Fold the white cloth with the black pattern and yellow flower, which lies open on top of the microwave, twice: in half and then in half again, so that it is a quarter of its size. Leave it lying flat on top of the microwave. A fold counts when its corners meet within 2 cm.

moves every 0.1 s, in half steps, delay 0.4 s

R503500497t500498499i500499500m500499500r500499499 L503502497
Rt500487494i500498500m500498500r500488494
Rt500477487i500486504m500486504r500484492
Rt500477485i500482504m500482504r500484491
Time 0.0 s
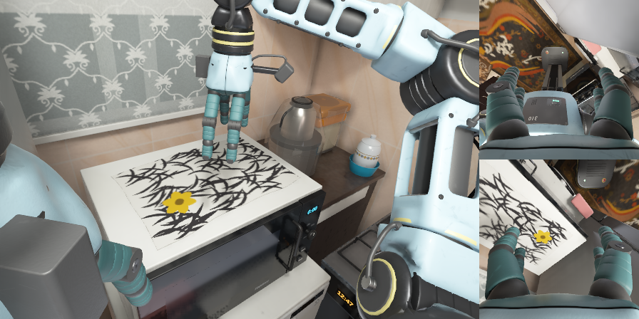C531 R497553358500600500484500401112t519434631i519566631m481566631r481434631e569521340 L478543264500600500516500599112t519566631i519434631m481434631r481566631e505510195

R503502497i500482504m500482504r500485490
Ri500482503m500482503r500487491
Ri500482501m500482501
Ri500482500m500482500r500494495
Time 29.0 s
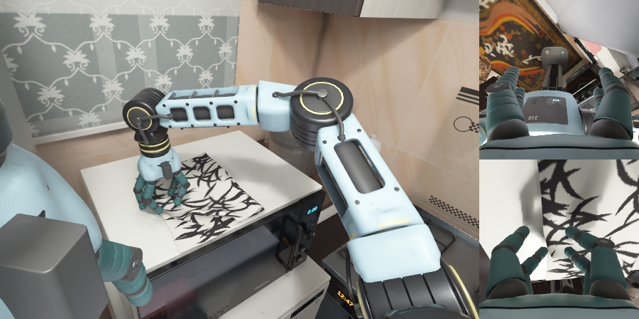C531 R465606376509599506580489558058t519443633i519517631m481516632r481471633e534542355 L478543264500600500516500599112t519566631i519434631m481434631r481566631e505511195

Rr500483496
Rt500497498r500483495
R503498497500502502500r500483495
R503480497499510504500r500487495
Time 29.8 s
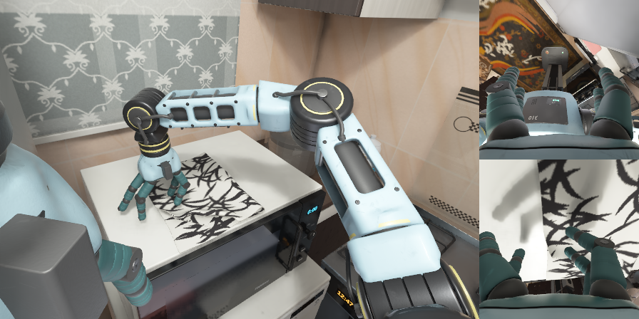C531 R465606376508599506581490558093t519408615i519517631m481516632r481433627e534542355 L478543264500600500516500599112t519566631i519434631m481434631r481566631e505511195

R514488538501592506500r500495498e503502503
R517490547501596506500r500495498
R521494554501596506500
R525496556501596506500r500496498
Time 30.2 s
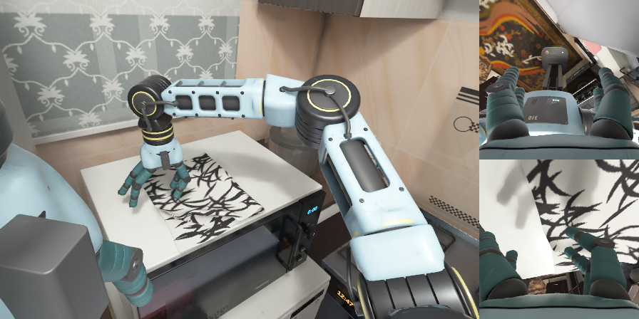C531 R465600377505600503593494535093t519408615i519517631m481516632r481424624e536541355 L478543264500600500516500599112t519566631i519434631m481434631r481566631e505511195

R529500557501596506500r500495498
R536510561501596504500r500495498
R543524565502592502500r500495497
R541542556502582500500r500494496
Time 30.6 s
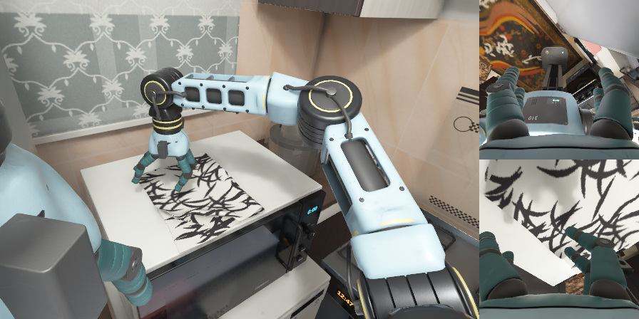C531 R468598386502600500597498477093t519408615i519517631m481516632r481418621e538541356 L478543264500600500516500599112t519566631i519434631m481434631r481566631e505510195

R534554540500568500500r500495496
R522556521500546498500
R512548509r500498498
R506532501
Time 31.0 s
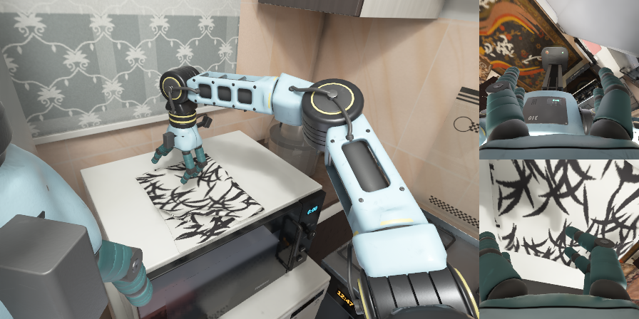C531 R473601396500600500574500432093t519408615i519517631m481516632r481412618e540543357 L478543264500600500516500599112t519566631i519434631m481434631r481566631e505510195

hold
hold
hold
Rm500501500
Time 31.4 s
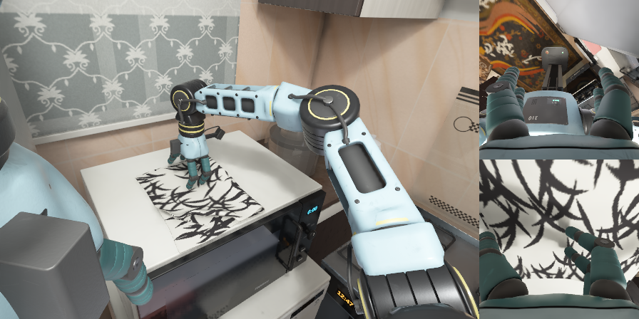C531 R476609400500600500559499419093t519408615i519517631m481516632r481408615e540545358 L478543264500600500516500599112t519566631i519434631m481434631r481566631e505510195

hold
R503504495
R511506486
R520506474
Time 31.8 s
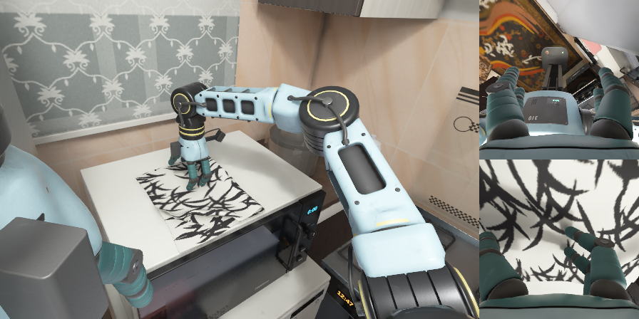C531 R476610400500600500558500419092t519408615i519516631m481516631r481408615e540546358 L478543264500600500516500599112t519566631i519434631m481434631r481566631e505510195

R534506458
R541506443e572510509
R547506434e574512508
R548506430
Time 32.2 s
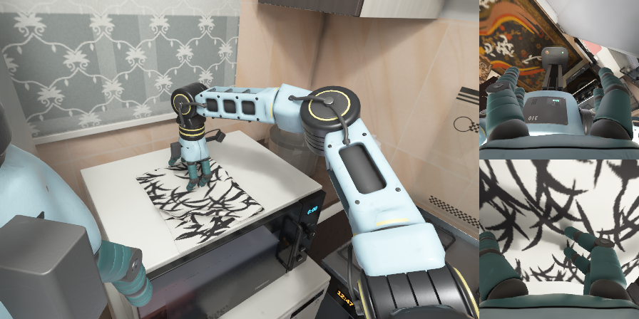C531 R477610399500600500558500419091t519408615i519515630m481515630r481408615e541546358 L478543264500600500516500599112t519566631i519434631m481434631r481566631e505511195

R548506429
R548506429
R550506431
R552506431
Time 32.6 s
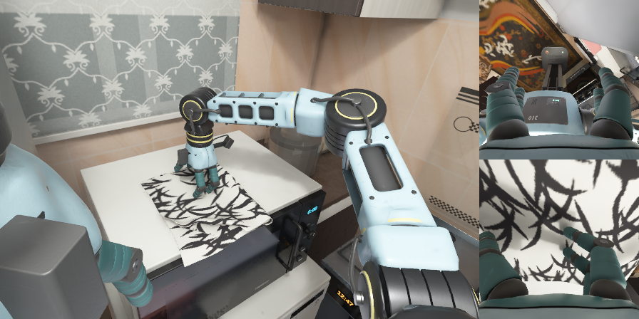C531 R483610390500600501558501419090t519408615i519514630m481514630r481408615e554547360 L478543264500600500516500599112t519566631i519434631m481434631r481566631e505511195

R548506437
R543506442498500500500
R531506460
R520506476
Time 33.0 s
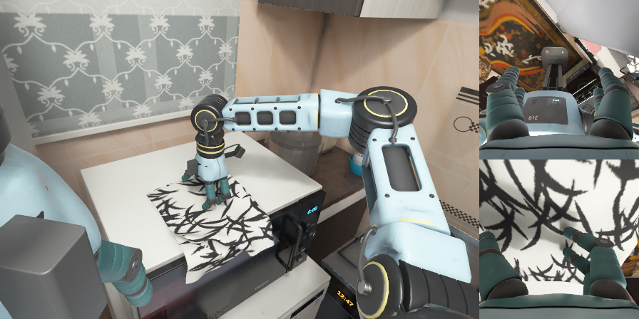C531 R490610380500600501558501419089t519408615i519514630m481513630r481408615e563543357 L478543264500600500516500599112t519566631i519434631m481434631r481566631e505511195

hold
hold
hold
hold
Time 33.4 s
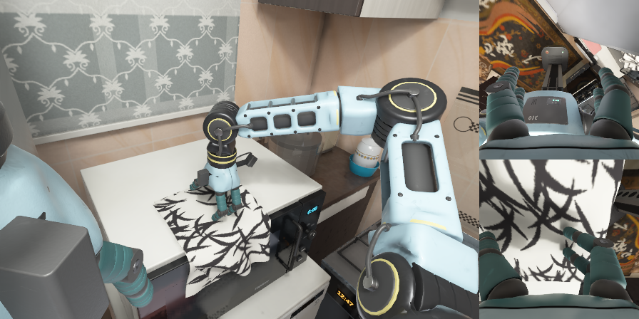C531 R495610373499600500558501419089t519408615i519514630m481513630r481408615e568539355 L478543264500600500516500599112t519566631i519434631m481434631r481566631e505511195

hold
hold
hold
hold
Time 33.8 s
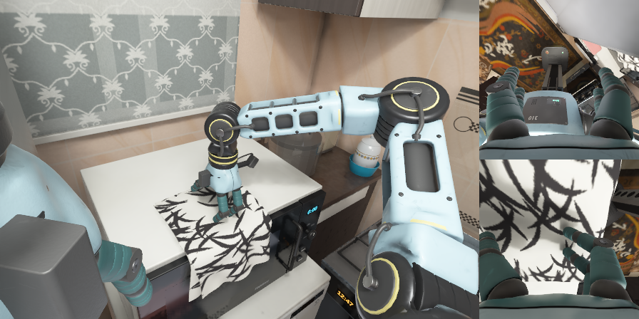C531 R496610372500600500558500419089t519408615i519513630m481513630r481408615e569539354 L478543264500600500516500599112t519566631i519434631m481434631r481566631e505511195

hold
hold
hold
hold
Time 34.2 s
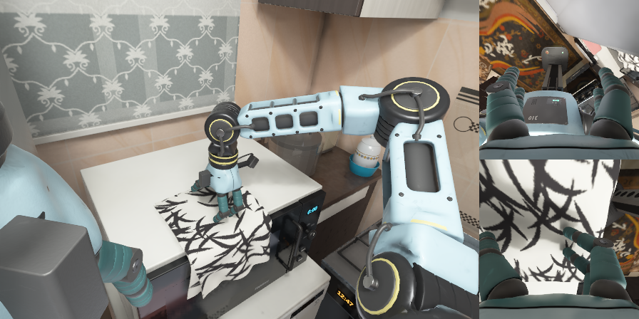C531 R496610372500600500558500419089t519408615i519513630m481513630r481408615e568539354 L478543264500600500516500599112t519566631i519434631m481434631r481566631e505511195

hold
hold
hold
hold
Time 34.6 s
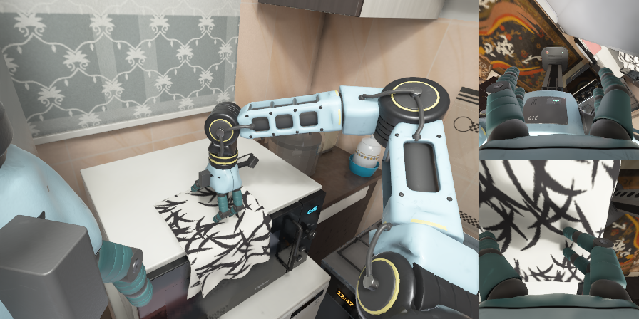C531 R496610372500600500558500419089t519408615i519513630m481513630r481408615e568539354 L478543264500600500516500599112t519566631i519434631m481434631r481566631e505511195

hold
R485506503
R468506507
R448506511
R438506513
R432506512
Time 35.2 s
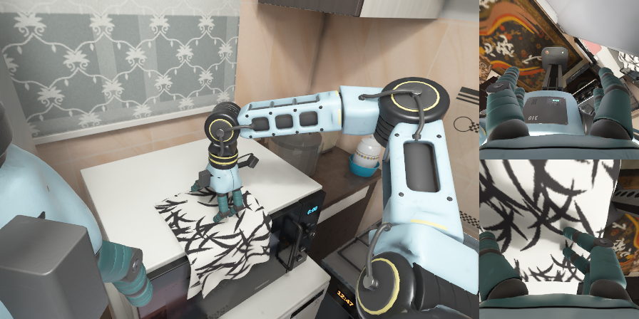C531 R496610372500600500558500419089t519408615i519513630m481513630r481408615e568539354 L478543264500600500516500599112t519566631i519434631m481434631r481566631e505511195

R430506512
R430506510
R431506506
R430506501
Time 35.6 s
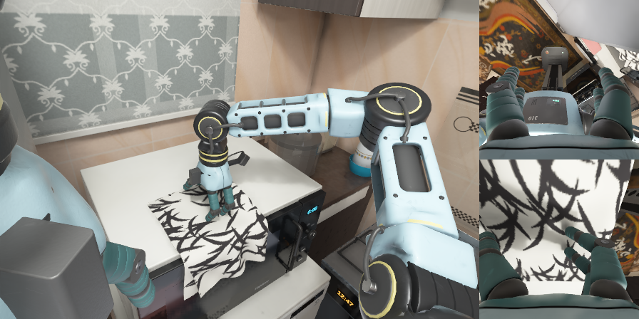C531 R490610374500600499558499419092t519408615i519516631m481516631r481408615e563543357 L478543264500600500516500599112t519566631i519434631m481434631r481566631e505511195

R429506497
R432506492
R439506489
R457506491
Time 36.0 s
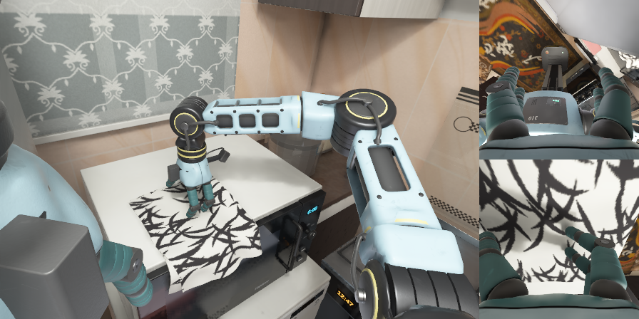C531 R477610376501600499558499419092t519408615i519517631m481517631r481408615e549545359 L478543264500600500516500599112t519566631i519434631m481434631r481566631e505511195

R475506493
hold
hold
hold
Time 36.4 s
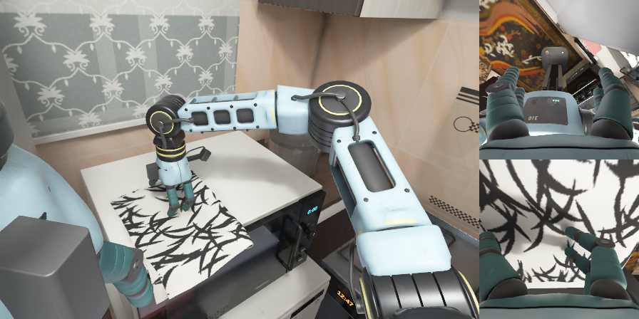C531 R467610375501600499558499419092t519408615i519516631m481517631r481408615e539543357 L478543264500600500516500599112t519566631i519434631m481434631r481566631e505511195

hold
hold
R495506505
R492502510
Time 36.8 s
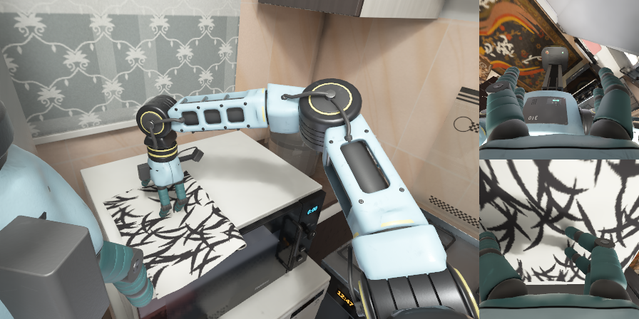C531 R465610375500600499558499419092t519408615i519516631m481516631r481408615e538542356 L478543264500600500516500599112t519566631i519434631m481434631r481566631e505511195

R492482510502500502500
R488462508503500505500
R464450496505500513500
R435450488508500522500
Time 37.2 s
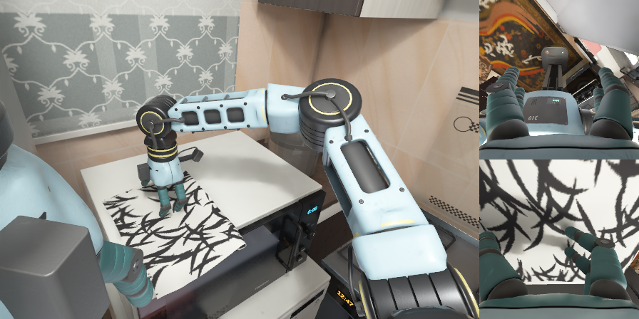C531 R465610375500600499558499419092t519408615i519516631m481516631r481408615e538542356 L478543264500600500516500599112t519566631i519434631m481434631r481566631e505511195

R406460482509500526500
R385472481510500529500
R373486489508500528500
R372496497508500528500
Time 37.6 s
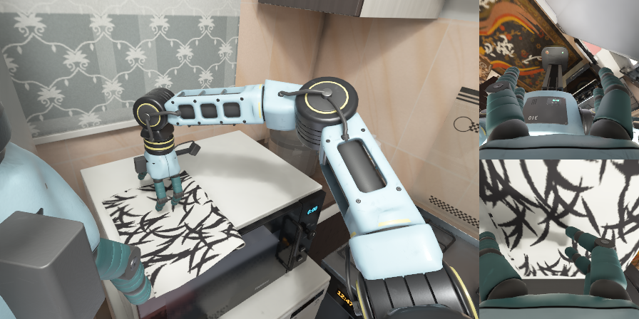C531 R462606377498600500558502419093t519408615i519517631m481517631r481408615e537541355 L478543264500600500516500599112t519566631i519434631m481434631r481566631e505511195

R382510505508498528500
R397520511507500526500
R420524511506500522500
R440524512504500517500
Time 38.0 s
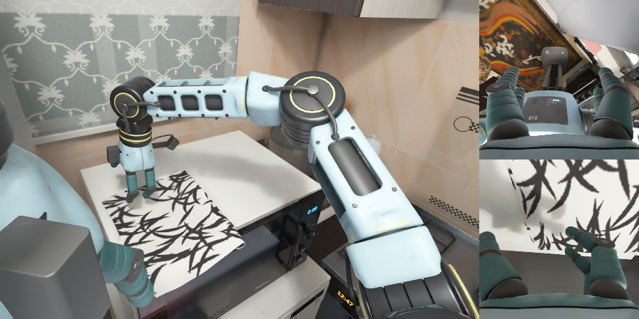C531 R442600375483598505557515419093t519408615i519517631m481517631r481408615e524540350 L478543264500600500516500599112t519566631i519434631m481434631r481566631e505511195

R464518507
hold
hold
R500502498
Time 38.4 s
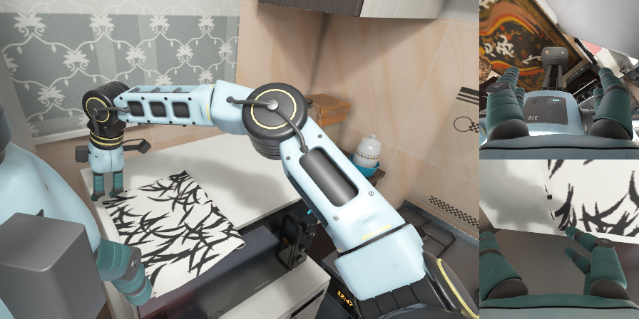C531 R427602376472596508555523420093t519408615i519517631m481517631r481408615e516543347 L478543264500600500516500599112t519566631i519434631m481434631r481566631e505511195

hold
R503500497502500500500
hold
hold
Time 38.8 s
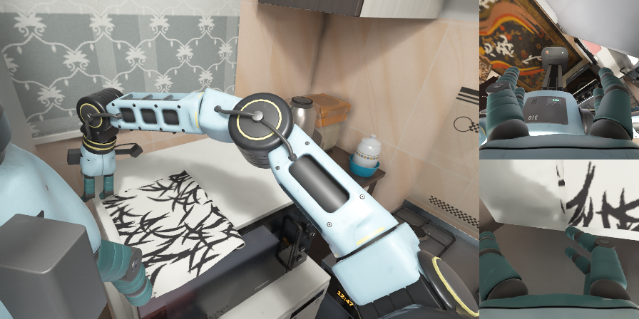C531 R422604378468594509554526420093t519408615i519517631m481517631r481408615e512546345 L478543264500600500516500599112t519566631i519434631m481434631r481566631e505511195

R502508492
R503516488
R503522488
R504522491
R503516495
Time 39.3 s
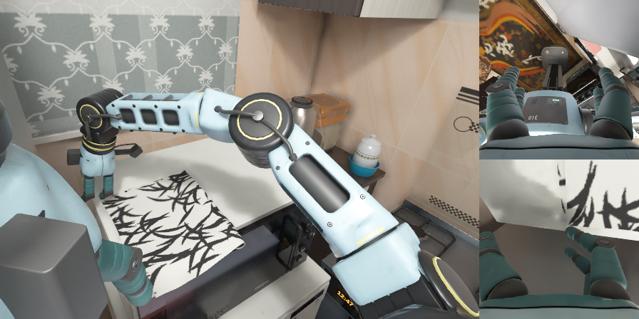C531 R422604378467594510554527420093t519408615i519517631m481517631r481408615e512546345 L478543264500600500516500599112t519566631i519434631m481434631r481566631e505511195

hold
R500504500
R495504505
R492504510
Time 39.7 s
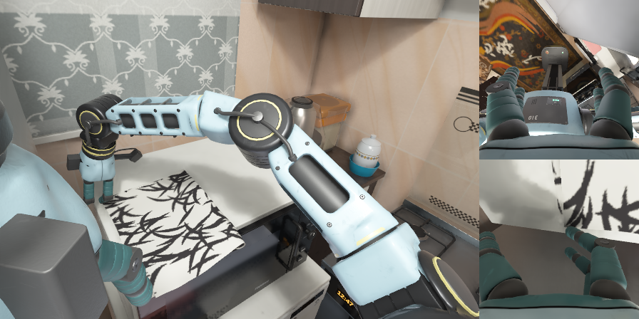C531 R422607377467594510554527420093t519408615i519517631m481517631r481408615e512546346 L478543264500600500516500599112t519566631i519434631m481434631r481566631e505511195

R489504512
R491504512
R492502510
R494502507
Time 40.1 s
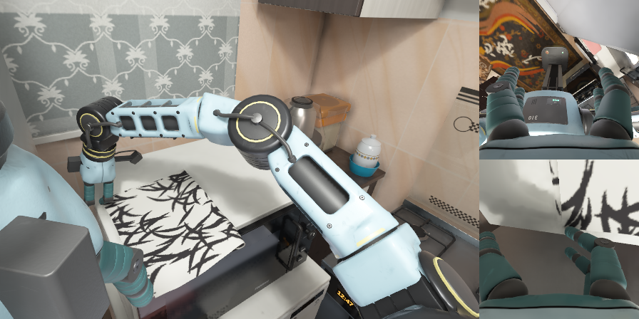C531 R422608377467594510554527420092t519408615i519516631m481517631r481408615e511547345 L478543264500600500516500599112t519566631i519434631m481434631r481566631e505511195

hold
R500502500
hold
hold
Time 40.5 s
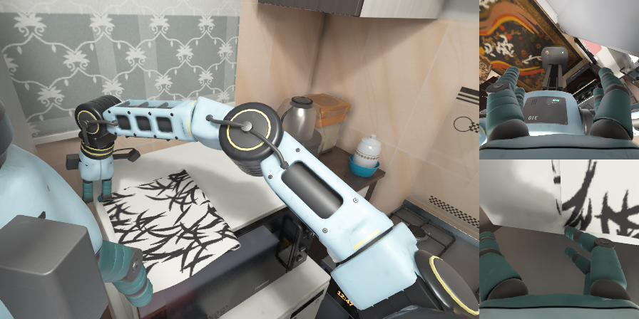C531 R420608379468594509554527420091t519408615i519515630m481517631r481408615e509550344 L478543264500600500516500599112t519566631i519434631m481434631r481566631e505511195

R503484497500496500500
R509466498501490496500
R533456497505470487500
R566456496507452479500
R601466495508438471500
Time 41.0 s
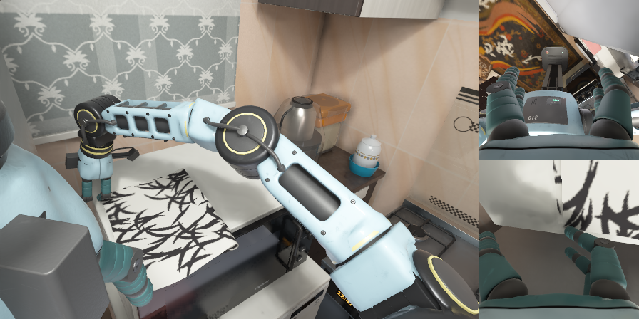C531 R419608380468594510554527420091t519408615i519515630m481517631r481408615e508551344 L478543264500600500516500599112t519566631i519434631m481434631r481566631e505511195

R626474494509432469500e579466542
R634486494507426469500e590476546
R635498492506420471500
R629510491504416472500
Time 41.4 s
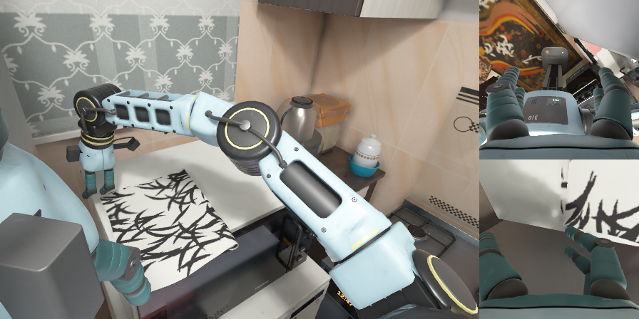C531 R423603380472596507565525428092t519408615i519516631m481517631r481408615e509548344 L478543264500600500516500599112t519566631i519434631m481434631r481566631e505511195

R621522489502416474500
R597536488499422475500
R570546490498432479500
R542552493499452485500
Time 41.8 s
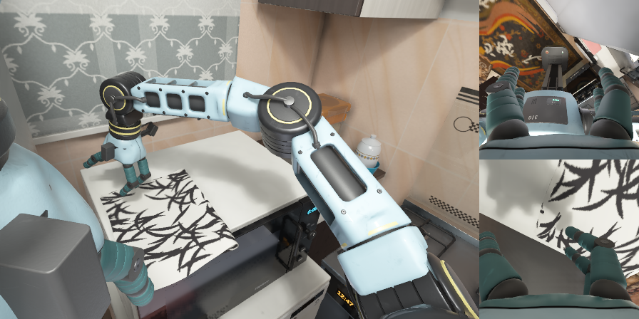C531 R443599379485599504590515460092t519408615i519517631m481517631r481408615e524543351 L478543264500600500516500599112t519566631i519434631m481434631r481566631e505511195

R521550496
R511536496
R504520499
R503508513500498500500
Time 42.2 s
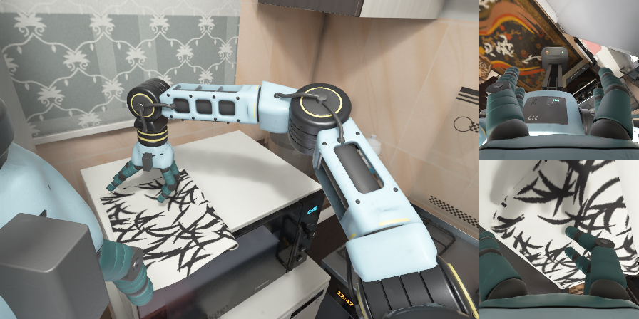C531 R460605378497600500600503506092t519408615i519517631m481517631r481408615e535546357 L478543264500600500516500599112t519566631i519434631m481434631r481566631e505511195

R500506529500498500500
R498506549500498500500
R495506562500496500500
R495506569
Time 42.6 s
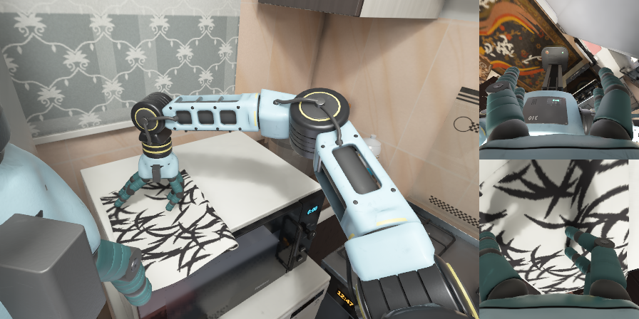C531 R461610378500600500599500514092t519408615i519516631m481516631r481408615e535547357 L478543264500600500516500599112t519566631i519434631m481434631r481566631e505510195

R495506571502496500500
R496506565502496500500
R496506556
R498506538
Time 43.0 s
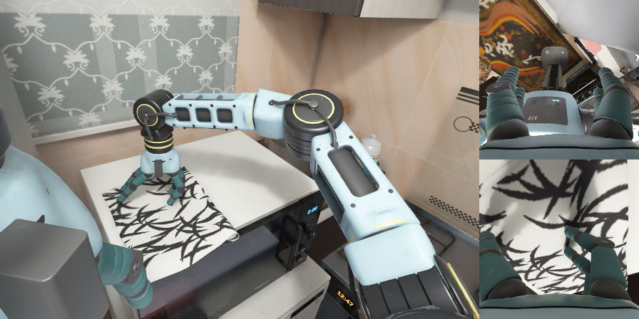C531 R461610384500600499599500515091t519408615i519516630m481516631r481408615e532548357 L478543263500600500516500599112t519566631i519434631m481434631r481566631e505511195

R499506522502498502500
hold
hold
R502506500
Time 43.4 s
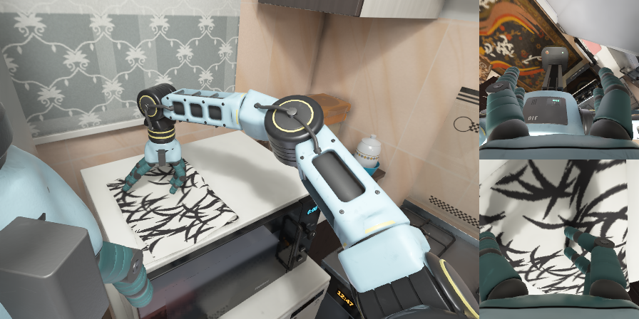C531 R460610395501600499599499517091t519408615i519515630m481515630r481408615e524551355 L478543264500600500516500599112t519566631i519434631m481434631r481566631e505511195

hold
R502502500
R502488498
R506470493502500500500
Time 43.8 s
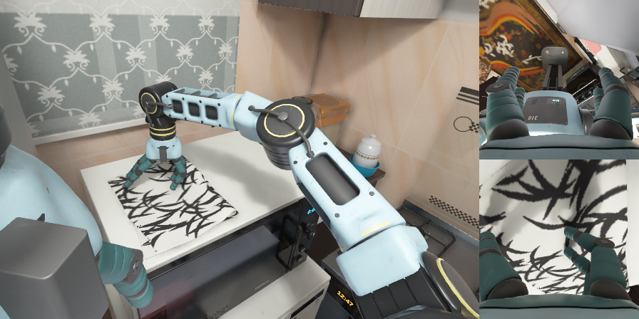C531 R460610397500600500598500518091t519408615i519515630m481515630r481408615e523551354 L478543264500600500516500599112t519566631i519434631m481434631r481566631e505511195

R513458470502496498500
R520454443502492498500
R527462412503490497500e565472514
R532472390503488497500
R535484377503488495500
